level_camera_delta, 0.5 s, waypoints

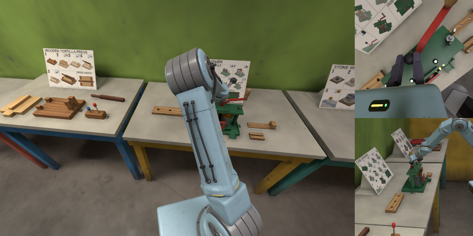R 266 493 645, 47 67 58, 78 0 -62, 21. Base. Camera 696, 0 71 71, 100 0 0

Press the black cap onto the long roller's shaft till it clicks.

R502510500500500500479 B500500500
